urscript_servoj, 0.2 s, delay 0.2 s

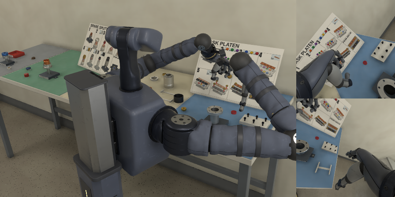R joints 86 53 -51 128 74 -108 65, 449 -204 196, 0 0 -100, 100 0 0, 96, tips 15 -12 123, 21 106 124, 4 106 125, -13 107 122, -28 104 102. L joints 87 24 -62 97 57 -99 56, 582 59 170, -1 0 -100, -100 10 1, 23, tips 17 -21 106, 17 -73 108, 6 -44 74, -10 -40 66, -21 -39 60. Torso joints 554. Base. Camera -487 -839 785, 52 72 -45, 79 -61 -5
servoj([1.5060, 0.9241, -0.8889, 2.2384, 1.2901, -1.8782, 1.1275]) # right
rq_move(0) # right
set_thumb([0.015, -0.012, 0.123]) # right
set_index([0.021, 0.106, 0.124]) # right
set_middle([0.004, 0.106, 0.125]) # right
set_ring([-0.013, 0.107, 0.122]) # right
set_little([-0.028, 0.104, 0.102]) # right
servoj([1.5118, 0.4147, -1.0810, 1.6921, 0.9880, -1.7291, 0.9788]) # left
rq_move(194) # left
set_thumb([0.017, -0.021, 0.106]) # left
set_index([0.017, -0.073, 0.108]) # left
set_middle([0.006, -0.044, 0.074]) # left
set_ring([-0.010, -0.040, 0.066]) # left
set_little([-0.021, -0.039, 0.060]) # left
set_torso([0.554])
set_base([0.000, 0.000, 0.0000])

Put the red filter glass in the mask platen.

servoj([1.5061, 0.9230, -0.8890, 2.2380, 1.2906, -1.8784, 1.1284]) # right
servoj([1.4303, 0.2926, -1.1571, 1.5378, 0.8758, -1.5683, 0.9332]) # left
set_thumb([0.017, -0.020, 0.106]) # left
set_ring([-0.010, -0.040, 0.065]) # left
set_base([0.000, 0.000, -0.0002])
